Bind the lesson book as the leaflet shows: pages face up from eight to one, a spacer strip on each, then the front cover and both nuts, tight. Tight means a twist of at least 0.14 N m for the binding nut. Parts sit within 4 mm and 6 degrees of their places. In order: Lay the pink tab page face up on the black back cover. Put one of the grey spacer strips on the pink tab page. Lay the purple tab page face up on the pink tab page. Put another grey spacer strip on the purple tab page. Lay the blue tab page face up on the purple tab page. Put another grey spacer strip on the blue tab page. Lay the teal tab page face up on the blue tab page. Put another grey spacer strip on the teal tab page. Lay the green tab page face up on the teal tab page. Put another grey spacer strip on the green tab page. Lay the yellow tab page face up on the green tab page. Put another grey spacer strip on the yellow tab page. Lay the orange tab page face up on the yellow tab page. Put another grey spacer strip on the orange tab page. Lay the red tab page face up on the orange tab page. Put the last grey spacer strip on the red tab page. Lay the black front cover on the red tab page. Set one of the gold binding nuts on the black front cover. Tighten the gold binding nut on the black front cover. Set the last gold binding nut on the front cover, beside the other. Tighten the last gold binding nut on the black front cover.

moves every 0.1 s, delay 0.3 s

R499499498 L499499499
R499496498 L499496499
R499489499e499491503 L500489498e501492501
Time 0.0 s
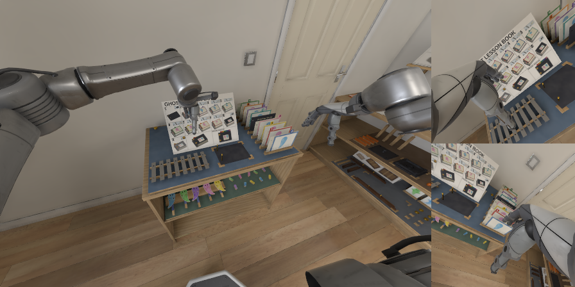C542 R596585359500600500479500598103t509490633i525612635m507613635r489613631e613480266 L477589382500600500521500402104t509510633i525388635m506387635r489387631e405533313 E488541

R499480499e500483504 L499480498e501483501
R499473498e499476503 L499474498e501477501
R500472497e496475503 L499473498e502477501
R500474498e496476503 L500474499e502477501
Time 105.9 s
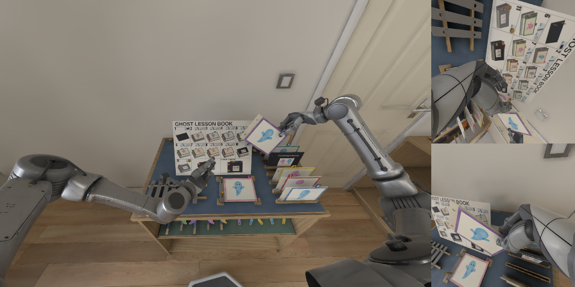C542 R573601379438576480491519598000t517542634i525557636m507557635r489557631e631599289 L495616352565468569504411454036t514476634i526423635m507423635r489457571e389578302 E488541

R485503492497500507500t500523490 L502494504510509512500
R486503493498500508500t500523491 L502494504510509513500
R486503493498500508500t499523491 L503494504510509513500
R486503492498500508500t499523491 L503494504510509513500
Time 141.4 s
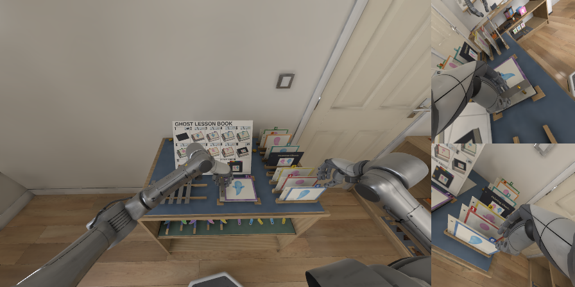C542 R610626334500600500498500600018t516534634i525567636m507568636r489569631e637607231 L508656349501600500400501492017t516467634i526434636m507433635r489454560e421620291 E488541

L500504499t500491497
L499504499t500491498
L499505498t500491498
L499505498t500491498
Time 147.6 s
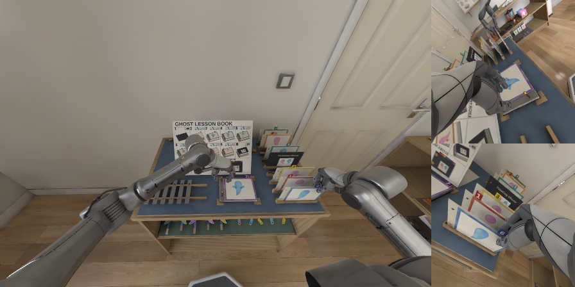C542 R610640334501600499497501600000t517542634i524558636m506558635r489557632e633613227 L508646349501600500400501492030t515473634i526427635m507427635r489457571e417614296 E488541

R499495499t503525489i496487494r500495498 L498498498503501501500
R499493499t503526489 L497497498505502502500
R499492498t503526489 L497497497506502502500
R499490498t503526489 L496495497507502503500
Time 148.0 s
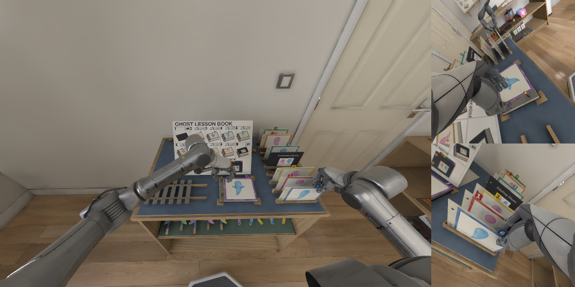C542 R610640334501600499497501600000t517542634i526557636m506558635r488557632e633613227 L508646349500600501400500492036t514475634i526423635m507423635r489457571e417614296 E488541

R499489499t503526489 L496496496507503503500
R499487499t503526489 L495495496509504504500
R500485499t502526489r501494497 L496494496510504504500
R500483498t502526489m500495498 L495494496512504505500
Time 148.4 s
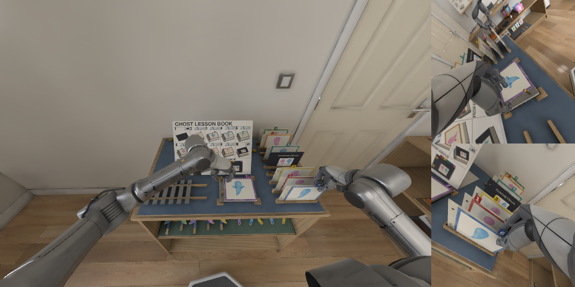C542 R610637334501600499497501600000t517542634i525557635m506558635r488557632e634611228 L506644349497599510400497495037t514476634i526423635m507423635r489457571e416613296 E488541

R500483498t502525489i497485494r500496498 L494493496513505505500
R499481499500500501500t502525489r500497499 L494493495514506506500
R499481499500500503500t502525489 L494493495514506507500
R500481499500500505500t502525489 L494493495514507507500
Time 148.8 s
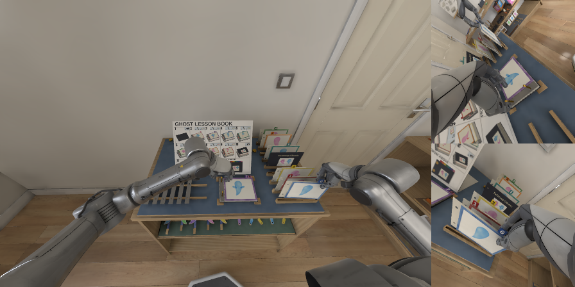C542 R610631334501600500497500600000t517542634i525558636m506558635r489556631e636609229 L504642349491596525400491500037t514476634i526423635m507423635r489457571e413613295 E488541

R501483499500500506500t502525489r500496498 L493493495515507507500
R500484499500500507500t502525489i497484493 L493493495515507508500
R500485499500500507500t502525489 L494494495515507508500
R500485499500500507500t502525489 L494494496514508508500
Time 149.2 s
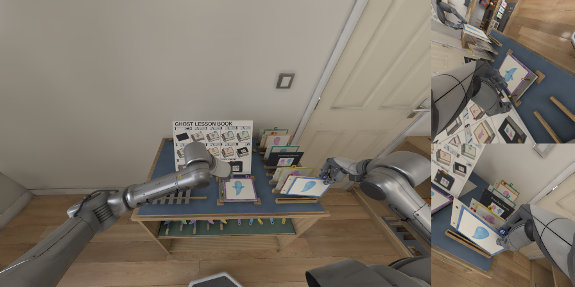C542 R610624334496600499497500600000t517543634i525559636m506558635r489556631e638606231 L502639348486588545402481506037t514476634i526423635m507423635r489457571e410611295 E488541

R501485499500500507500t502525489r500497499 L494494497514508508500
R501485499500500507500t502525489m500496498 L494494497514508508500
R501485499500500507500t502524489 L494494496514508509500
R500485499500500506500t501524489 L494494496514508509500
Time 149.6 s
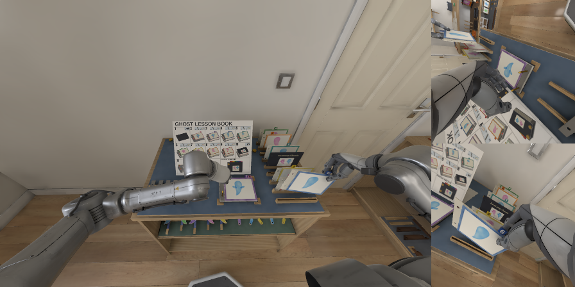C542 R610618334486599499497500600000t517543634i524559636m506558635r489555631e639604231 L499636348482575564406468512037t514476634i526423635m507423635r489457571e407610295 E488541

R500485499500500506500t501524490 L495495496514508509500
R500485499500500507500t501524490 L495495497513508509500
R501485499500501507500t501524490 L494495497513508509500
R501485499500501507500t501524490 L494495498513508509500
